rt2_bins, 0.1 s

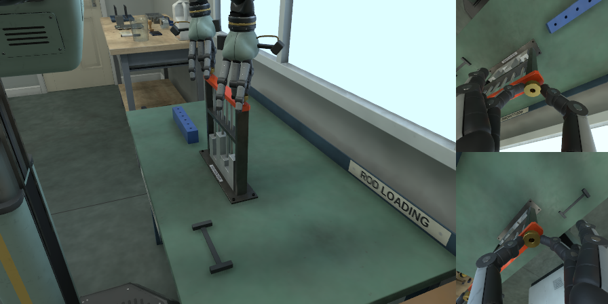R 448 -54 299, 0 0 -100, -68 -74 0, 22, tips 0 -21 144, 23 79 145, 0 19 145, -23 78 145. L 445 195 298, 11 -8 -99, 59 81 0, 23, tips 0 22 144, 23 -78 145, 0 -18 146, -23 -87 141. Base. Camera 158 -751 570, 30 82 -49, 94 -35 -1

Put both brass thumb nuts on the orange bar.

0 129 127 128 129 127 88 240 128 128 128 128 128 128 128 128 128 128 128 128 128 128 128 129 129 87 239 128 128 128 128 128 128 128 128 128 128 128 128 128 128 128
